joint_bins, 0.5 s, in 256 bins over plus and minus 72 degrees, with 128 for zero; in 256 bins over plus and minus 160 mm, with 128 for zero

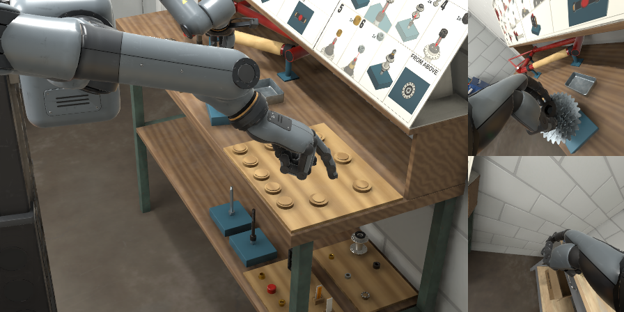R joints 64 147 -75 140 -96 36 -134, 378 -388 363, 9 -3 -100, 94 -34 9, 0, tips 35 77 95, 30 110 121, 6 40 65, -13 38 60. L joints 42 93 -79 126 40 -80 138, 446 429 163, 0 0 -100, -24 -97 0, 36, tips 17 -18 123, 26 -71 125, 6 -71 125, -13 -40 67. Torso joints 794. Base. Camera 53 -1368 1094, 19 81 -56, 97 -22 0

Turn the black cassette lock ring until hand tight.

128 128 128 128 128 128 128 0 128 128 128 128 128 128 128 128 128 128 128 128 124 135 126 131 115 143 114 51 128 124 128 128 128 128 128 128 128 128 128 125 128 128 128 128
